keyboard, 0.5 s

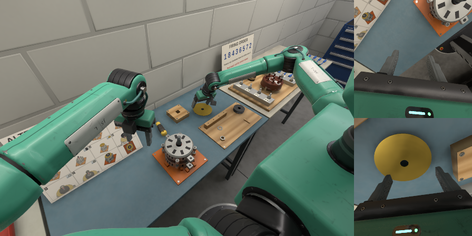R 151 664 779, -18 95 25, -91 -7 -41, 93. L -121 438 333, -1 100 -3, 97 0 -24, 59. Base. Camera 700, 1 71 70, 100 -1 0

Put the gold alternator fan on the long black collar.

R> d15 w42 k22 e20 l8 z13 L> d69 f49 w96 k2 e38 j1 z13
